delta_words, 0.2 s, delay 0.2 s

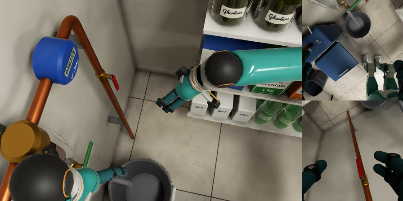R 14 746 300, -41 90 17, -56 -11 -82, 74, tips 0 -50 146, 12 41 147, -12 41 147. L -156 603 32, 0 100 0, 84 0 54, 126, tips 0 75 145, 12 -74 147, -12 -74 147. Camera 1636, -5 94 35, 100 6 0

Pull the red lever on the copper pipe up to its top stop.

R left 83 down 53 away 50 tipaway 12 ccw 7 tipleft 21 close 19t500515499i500488499m500488499 L right 0
